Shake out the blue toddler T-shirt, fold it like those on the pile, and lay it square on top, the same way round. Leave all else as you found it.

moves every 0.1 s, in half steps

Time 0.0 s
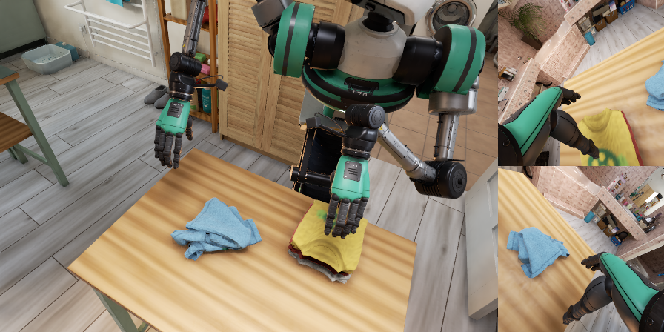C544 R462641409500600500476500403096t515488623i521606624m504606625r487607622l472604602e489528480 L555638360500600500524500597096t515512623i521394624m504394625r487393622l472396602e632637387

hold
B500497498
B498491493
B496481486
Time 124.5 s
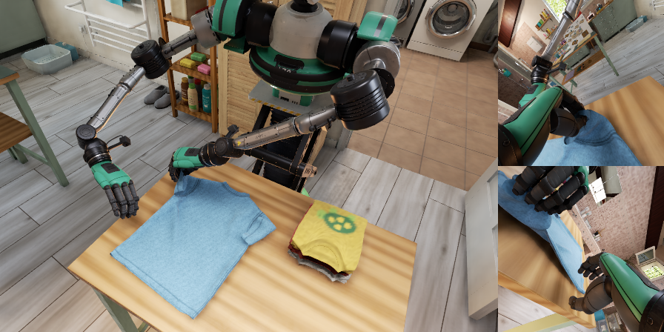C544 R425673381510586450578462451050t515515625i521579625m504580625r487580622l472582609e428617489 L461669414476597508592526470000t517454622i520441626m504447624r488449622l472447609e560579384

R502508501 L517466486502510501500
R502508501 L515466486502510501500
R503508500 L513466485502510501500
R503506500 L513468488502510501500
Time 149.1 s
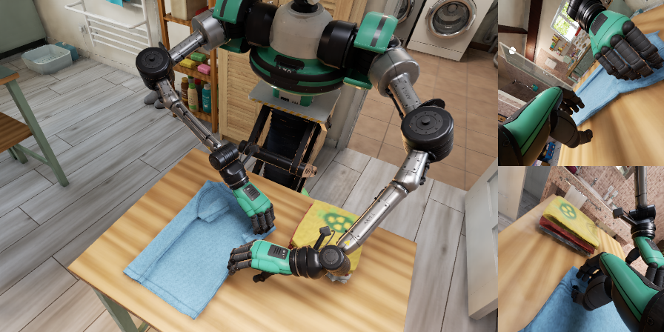C544 R518681380510599492574487434022t515530623i521565625m504567625r487564622l472566609e440608457 L508672339454589493582539457045t515484624i521423625m504423626r487422622l473420609e599596378

Rt502521493i499489497m500494498r500498500
R500500503497500497500t501515494i500491497m500494498r500497500l501498500
R502500501497500497500t501509497i500493498m500495499r500496500l501497500
R500500500497500497500i500492498l500497500
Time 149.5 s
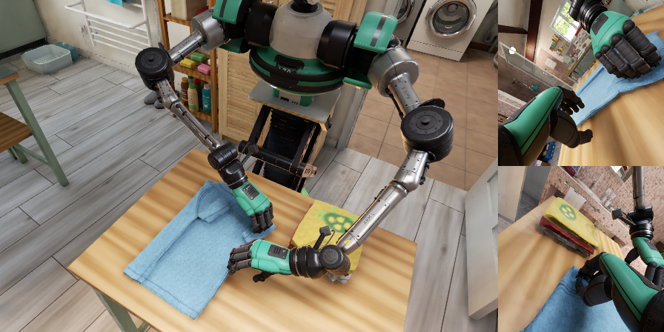C544 R518681381512599490574484434000t516545619i521559623m504560623r487561622l473563609e439609458 L508672339454589493582539457045t515484624i521423625m504423626r487422622l473420609e599596378

R500500500497500497500t501508497m500497500r500497500l500497500
Rt501509497i499490497m500497500r500497500l500497500
R502500501497500497500t501510496i499489497m500497500r500497500l500497500
Rt501511496m500497500l500497500
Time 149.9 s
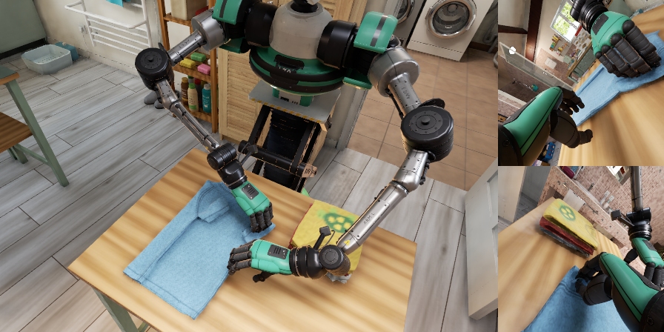C544 R518681380513598488574482435000t516545620i520559624m504557623r487557622l472559609e439610459 L508672339454589493582539457045t515484624i521423625m504423626r487422622l473420609e599596378

R499500502498500496500i500488496m500496499r500498500
Rt502512495i500487496r500498500l500498500
R497502500497500497500t502513495m500496499r500497500l500498500
R500502500l500498500
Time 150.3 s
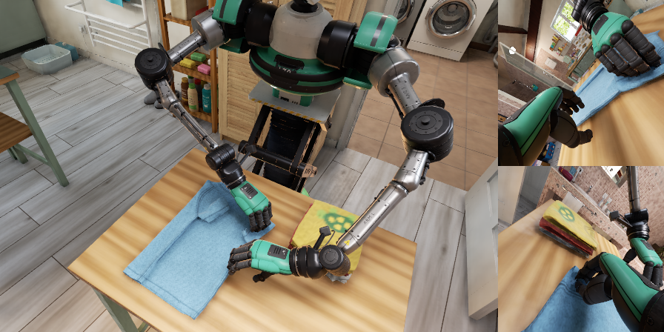C544 R518681380515598486573479435000t516545621i521558625m504555623r487555622l472557609e438610460 L508672339454589493582539457045t515484624i521423625m504423626r487422622l473420609e599596378

Rt501514494i499486495m501496499r500498500l500498500
Rt501514494m501496499r500498500l500498500
Rt501515493i499485494m501495498
hold
Rl500499500
R500498500
R499490502
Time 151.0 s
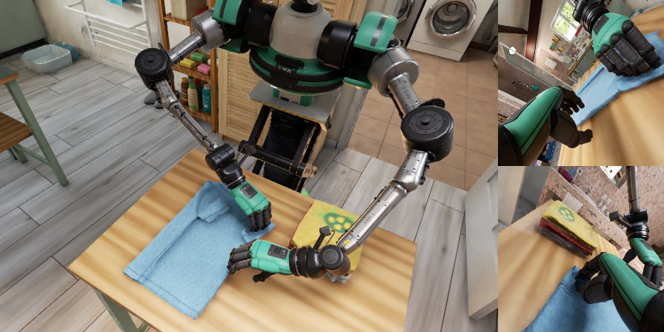C544 R518681380516598486573479435000t516545621i520558625m504555624r487552622l472554609e438610460 L508672339454589493582539457045t515484624i521423625m504423626r487422622l473420609e599596378

R499482502498498499500e493484499
R500476503
R500474503498498499500
R499474502500498497500
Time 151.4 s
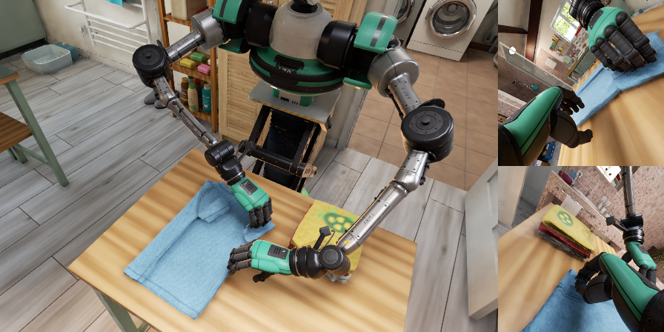C544 R518677381516597485574478436000t516545621i520558625m505555624r487552622l472553609e437607460 L508672339454589493582539457045t515484624i521423625m504423626r487422622l473420609e599596378

R499474502500498497500
R499476502498498499500
R499478502498498499500
R499486502498498499500
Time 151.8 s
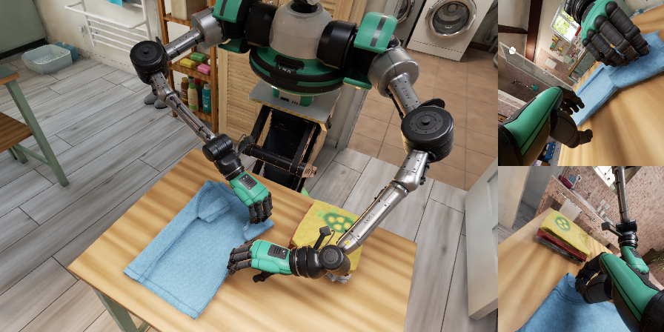C544 R518672381518597484574476437000t516545621i520558625m505555624r487552622l472553609e435605461 L508672339454589493582539457045t515484624i521423625m504423626r487422622l473420609e599596378

hold
hold
hold
hold
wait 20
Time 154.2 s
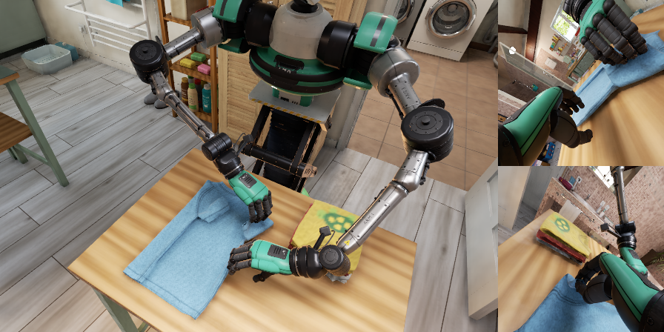C544 R517672381518597484574476438000t516545621i520558625m505555624r487552622l472553609e435605461 L508672339454589493582539457045t515484624i521423625m504423626r487422622l473420609e599596378

R495484503500496500500 L497500503
R488468505498494499500 L496502505
R485460505498492499500 L496504505
R486464507500492497500 L496504505
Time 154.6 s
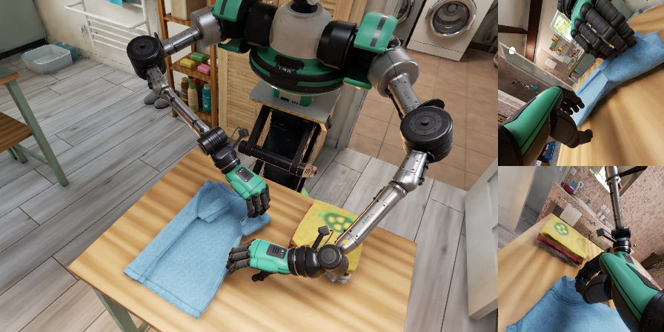C544 R515666382520597484577475441000t516545621i520558625m505555624r487552622l472553609e433603463 L508673340454589493582539457045t515484624i521423625m504423626r487422622l473420609e599596378

R489464504500492497500 L499502504
R489466504498492499500 L499502504
R489464504498492499500 L500502503
R489464504498492499500 L499504504
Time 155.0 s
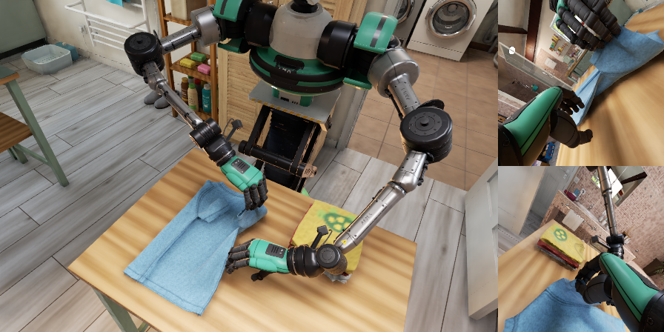C544 R513659383522596484580473446000t516545621i520558625m505555624r487552622l472553609e431602466 L507674340454589493582539457045t515484624i521423625m504423626r487422622l473420609e599596378

R489462504500492497500e493488508 L498504506
R489464504500492497500 L496504505
R493476502
hold
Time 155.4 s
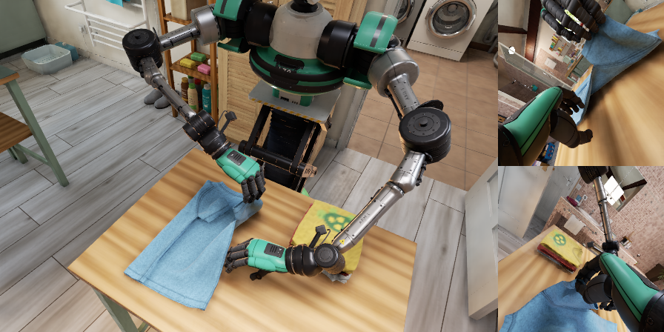C544 R511653383524596485582472449000t516546621i520558625m505555624r487552622l472553609e430600467 L507675341454589493582539457045t515484624i521423625m504423626r487422622l473420609e599597378

hold
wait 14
L491504508502502504500
L480510517502506507500
L473514522502508507500
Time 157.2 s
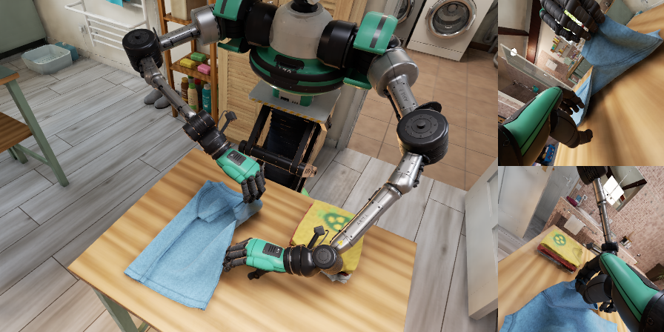C544 R511653383524596485581472449000t516546621i520558625m505555624r487552622l472553609e430600467 L505675343452588495580541456045t515484624i521423625m504423626r487422622l473420609e598598379

L472512520502508507500
L475512520503506508500
L473510522503506508500
L470506522
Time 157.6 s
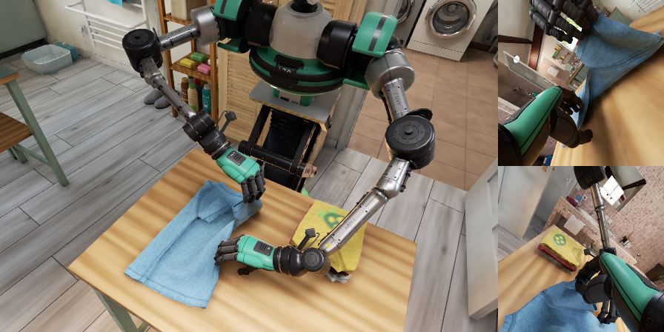C544 R511653383524596485581472449000t516546621i520558625m505555624r487552622l472553609e430600467 L499678347447585499575546453045t515484624i521423625m504423626r487422622l473420609e593603379

L468498522500502503500
L466496521
L465498520
L467500519
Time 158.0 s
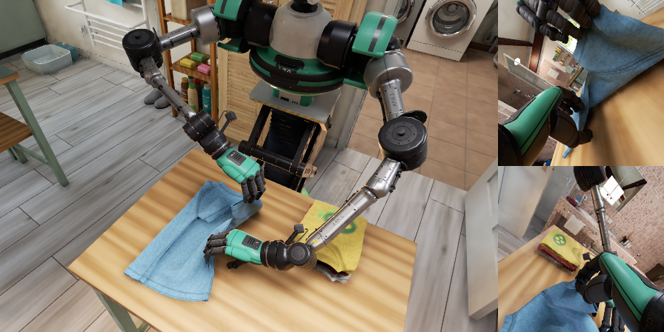C544 R511653383524596485581472449000t516546621i520558625m505555624r487552622l472553609e430600467 L492678351446584500574547452045t515484624i521423625m504423626r487422622l473420609e590604379

L470502519
L469502521
L469500518
L477500502
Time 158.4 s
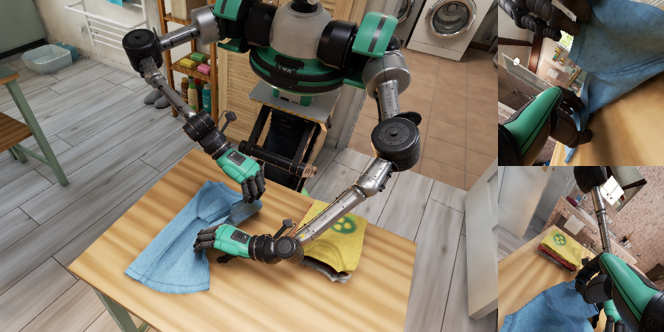C544 R511653383524596485581472449000t516545621i520558625m505555624r487552622l472553609e430600467 L485678355446584500574547453045t515484624i521423625m504423626r487422622l473420609e586605380

L485500484
L490498475
L488498474
L490498475
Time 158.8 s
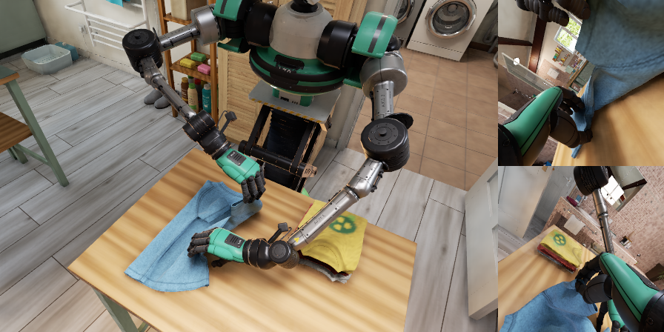C544 R511653383524596485581472449000t516545621i520558625m505555624r487552622l472553609e430600467 L483678351446584500574547452045t515484624i521423625m504423626r487422622l473420609e581606381

L490498475
L488500477
L488500477498500499500
L490500478494498500500
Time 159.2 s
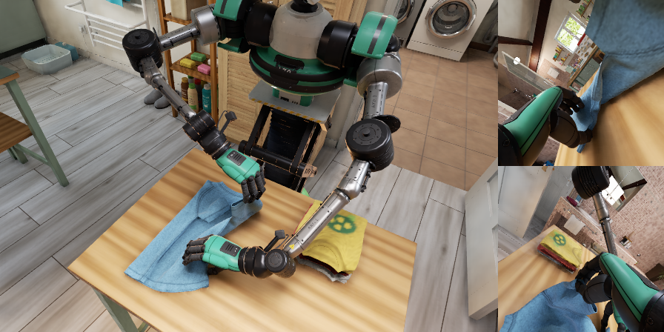C544 R511653383524596485581472449000t516545621i520558625m505555624r487552622l472553609e430600467 L480678346447584500574547452045t515484624i521423625m504423626r487422622l473420609e573609383

L492498482490494499500
L493498483487492499500
L493498483487492499500
L492498482487492499500
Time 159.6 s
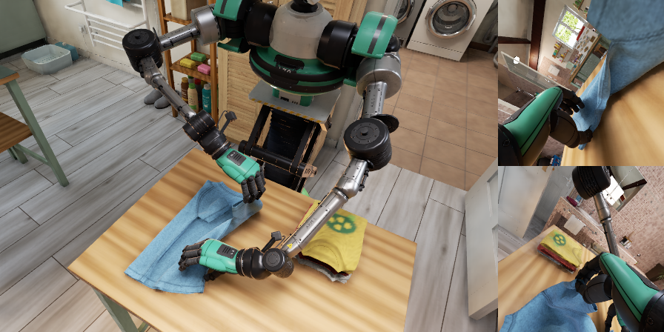C544 R511653383524596485581472449000t516545621i520558625m505555624r487552622l472553609e430600467 L479678342447584491577543452045t515484624i521423625m504423626r487422622l473420609e573608383

L490496481487492499500
L490496481486492501500
L490498481486492501500
L490498481487492499500
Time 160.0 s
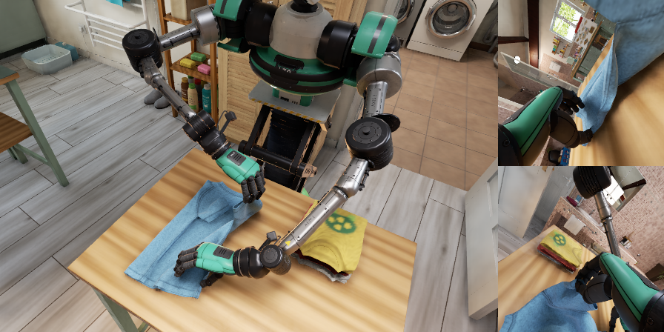C544 R511653383524596485581472449000t516545621i520558625m505555624r487552622l472553609e430600467 L477678337448583480579539453045t515484624i521423625m504423626r487422622l473420609e574607383

L492496482487492499500
L494496489
L498498496
hold
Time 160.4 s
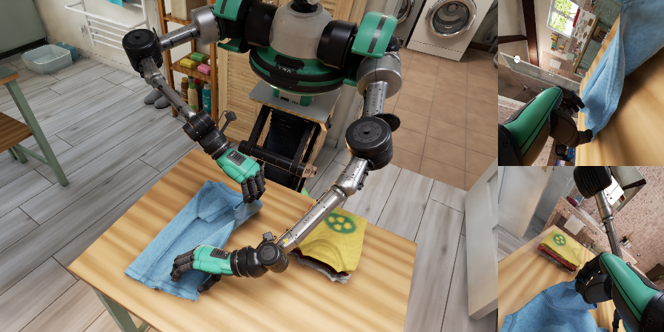C544 R511653383524596485581472449000t516545621i520558625m505555624r487552622l472553609e430600467 L476677334449582474581536454045t515484624i521423625m504423626r487422622l473420609e574607383

hold
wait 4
L490496505
L481494510
L475494513
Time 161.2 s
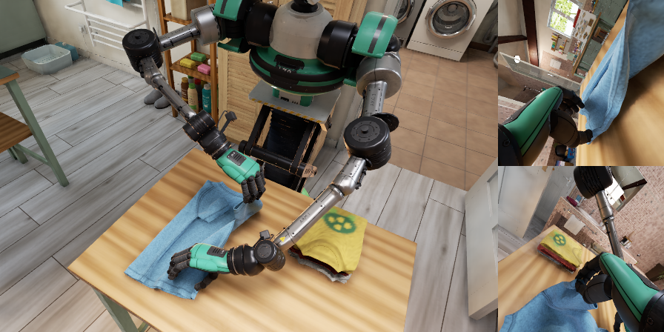C544 R511653383524596485581472449000t516545621i520558625m505555624r487552622l472553609e430600467 L473676336449582474581536454045t515484624i521423625m504423626r487422622l473420609e572607383

L477498512
L485504508
L495512503
L501516498
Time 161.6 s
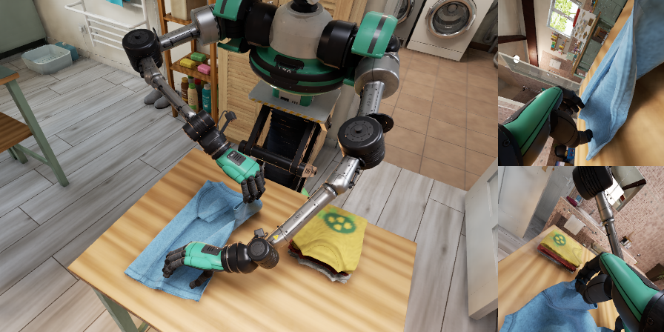C544 R511653383524596485581472449000t516545621i520558625m505555624r487552622l472553609e430600467 L471678337449582474581536454045t515484624i521423625m504423626r487422622l473420609e570608384

L501514498
L505508494
L511504491
L515502486
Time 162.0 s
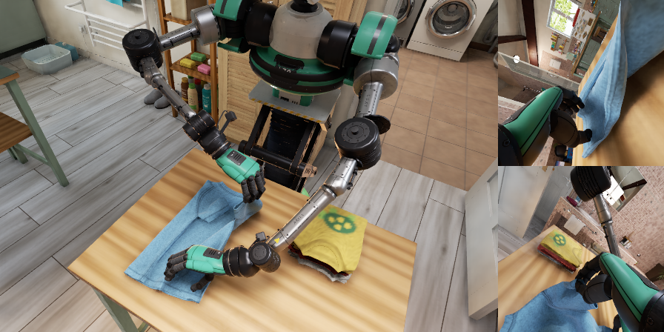C544 R511653383524596485581472449000t516545621i520558625m505555624r487552622l472553609e430600467 L472679336449582474581536453044t514482624i521423625m504423626r487422622l473420609e569610385

L515502486
L515500486t501502500
L515500486t501503500
L515500486
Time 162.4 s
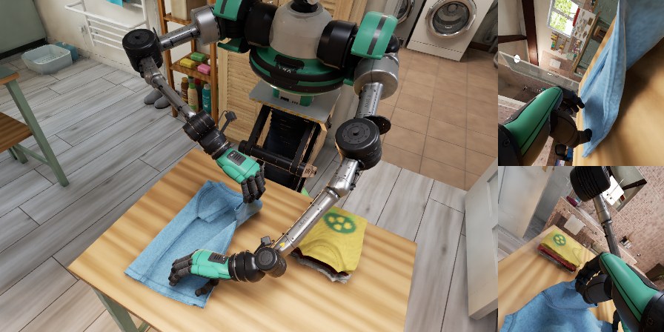C544 R511653383524596485581472449000t516545621i520558625m505555624r487552622l472553609e430600467 L475679333449582474581536454044t514482624i521423625m504423626r487422622l473420609e569610385

L513500488
L513500485t501503501
L512500486
L514492491t502503501
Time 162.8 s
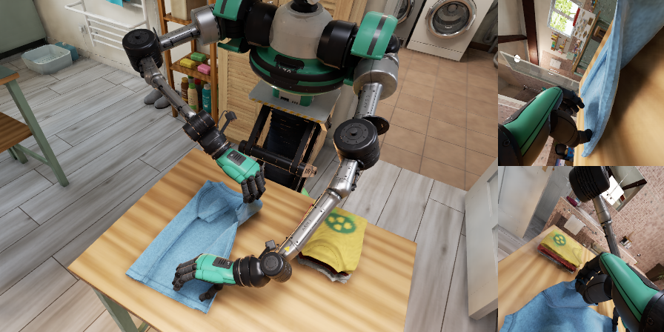C544 R511653383524596485581472449000t516545621i520558625m505555624r487552622l472553609e430600467 L477679330449582474581536453045t514483625i521423625m504423626r487422622l473420609e568611385

L517484496t502504500e527476481
L518476497e535470478
L521476503t499500500
L536482513508504499500t499498500
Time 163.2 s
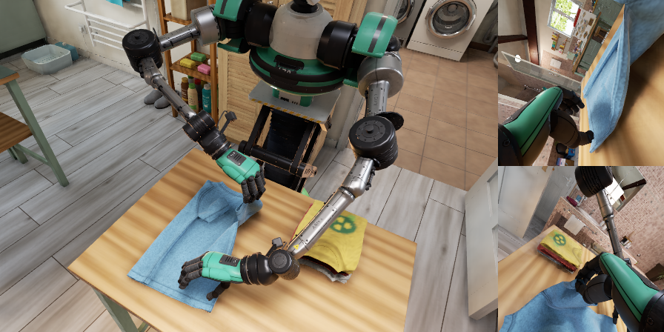C544 R511653383524596485581472449000t516545621i520558625m505555624r487552622l472553609e430600467 L482675330449582474581536454048t516486625i521423625m504423626r487422622l473420609e575606382

L551488523517510502500
L560494528521514500500
L560494528521514500500
L562494530521514500500
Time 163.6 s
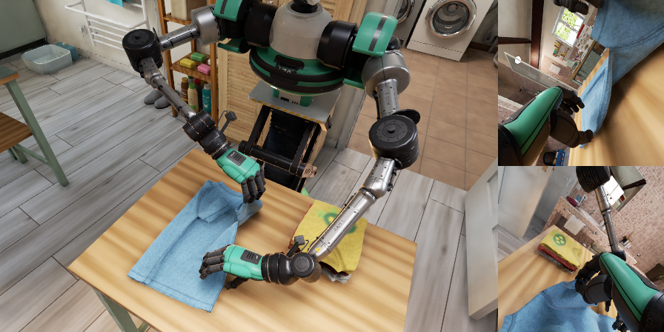C544 R511653383524596485581472449000t516545621i520558625m505555624r487552622l472553609e430600467 L494674336447584490577543452046t515484625i521423625m504423626r487422622l473420609e585603379

L559496533521512500500
L544502538516508500500
L526508541
L516512543
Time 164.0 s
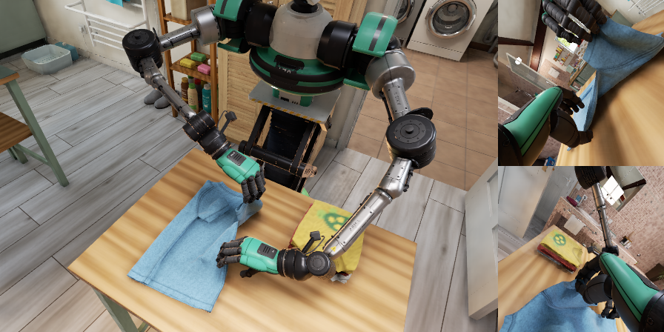C544 R511653383524596485581472449000t516545621i520558625m505555624r487552622l472553609e430600467 L501675344447585500575547453046t515484625i521423625m504423626r487422622l473420609e594602379

L514512542
L513510543
L511506542
L508502528
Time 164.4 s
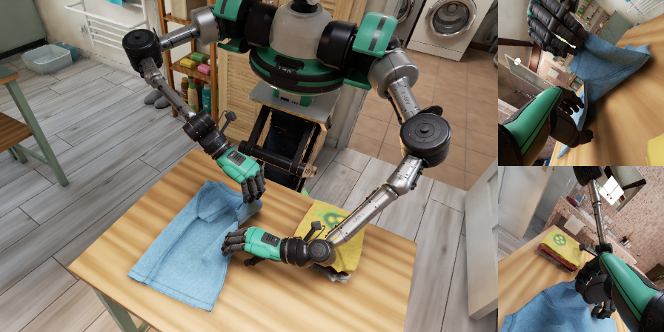C544 R511653383524596485581472449000t516545621i520558625m505555624r487552622l472553609e430600467 L504677353447585500575547453046t515484625i521423625m504423626r487422622l473420609e601601379

hold
L499500502
hold
hold
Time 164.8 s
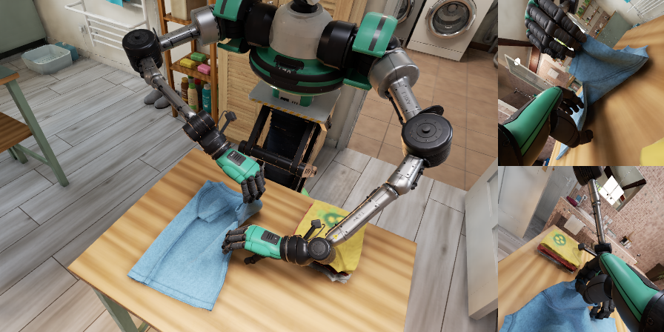C544 R511653383524596485581472449000t516545621i520558625m505555624r487552622l472553609e430600467 L504677353447585500575547453046t515484625i521423625m504423626r487422622l473420609e602601379

hold
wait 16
L503488497t500502500i500498500m500497500r500497500l500497500
L505478494
L507472492t500504500i500495500m500495500r500495500l500495500e505478497
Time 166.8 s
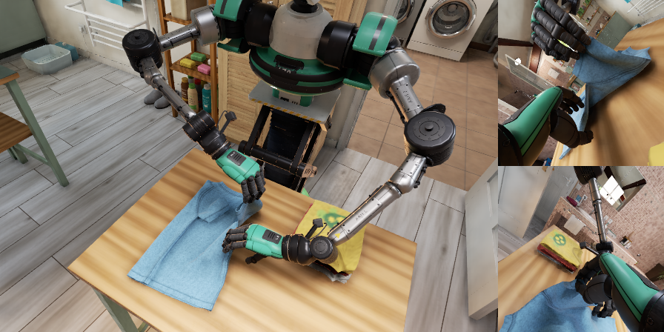C544 R511653383524596485581472449000t516545621i520558625m505555624r487552622l472553609e430600467 L504674353447585500575547453050t515486625i521421625m504421626r487420622l473418609e603600379

L504476493t500502500i500498500m500498500r500499500l500499500
L495484493505500504500t500506500i500493500m500494500r500494500l500494500
L489498498508502507500t500502500i500498500m500498500r500498500l500499500
L484504500512502508500t500507500i500493500m500493500r500493500l501497500
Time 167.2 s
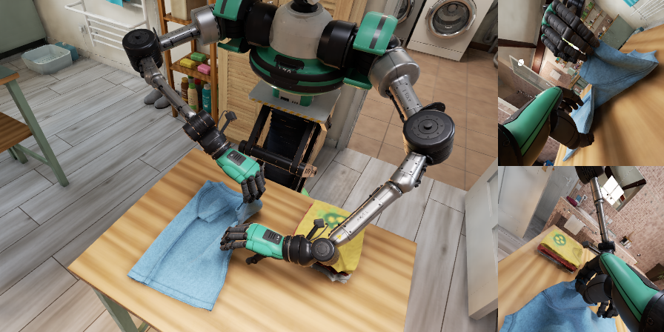C544 R511653383524596485581472449000t516545621i520558625m505555624r487552622l472553609e430600467 L503672352444583503573551454059t515490625i521416625m504416626r487415622l473414610e602598379

L483504498512500508500t500503500i500498500m500498500r500498500l500499500
L483504498512500508500t500508500i500493500m500493500r500493500l500493498
L484504497509500508500t500511500i500490500m500490500r500489500l499490496
L489502498506500505500t500511500i500489500m500489500r500489500l500490496
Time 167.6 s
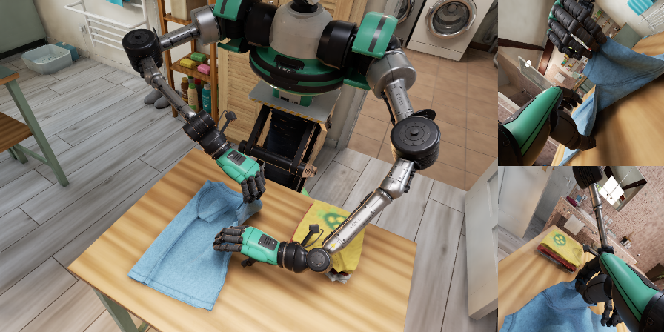C544 R511653383524596485581472449000t516545621i520558625m505555624r487552622l472553609e430600467 L500672351440579510570558458079t515500625i521406626m504407626r487406622l472405607e597603379

hold
hold
hold
R500494503 L498502506503502500500
R499490504 L494504510505504497500
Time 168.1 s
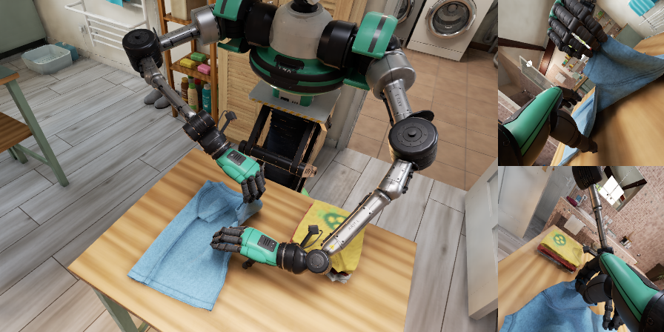C544 R511653383524596485581472449000t516545621i520558625m505555624r487552622l472553609e430600467 L499673352440579511569559459088t515505625i521402626m504402626r487401622l472401605e596604380

R500486506 L493506515507506495500
R500486506 L494504513507506495500
R502486507 L494502516507506495500
R502488507 L495502515507504495500
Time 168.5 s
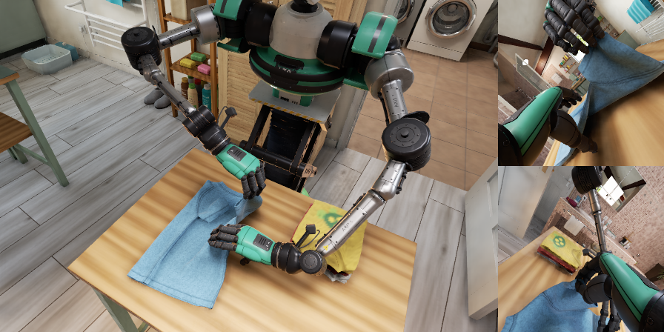C544 R511650384524596485581472449000t516545621i520558625m505555624r487552622l472553609e429599468 L498674355443580518570559459088t515505625i521402626m504402626r487401622l472401605e592604380

L498500509
hold
hold
R500498500
hold
